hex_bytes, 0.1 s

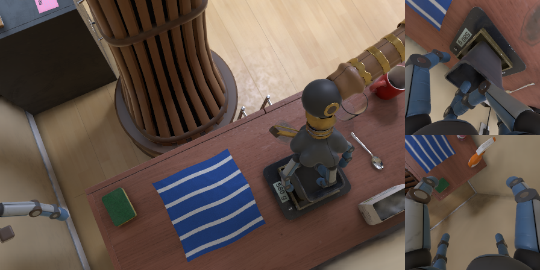R -351 697 -47, 19 93 -32, -82 -3 -57, 195, tips 0 -110 179, 109 0 179, 0 109 179, -109 0 179. L 311 978 128, 20 87 -46, -35 50 80, 0, tips 0 -35 122, 80 0 179, 0 -20 179, -80 0 179. Camera 1096, 1 97 23, 100 -1 0

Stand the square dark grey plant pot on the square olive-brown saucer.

8047FE8028008008000008008008008008008008008008008008008007F57B474E800800800FFE8007FE80F800800800800800800800800800
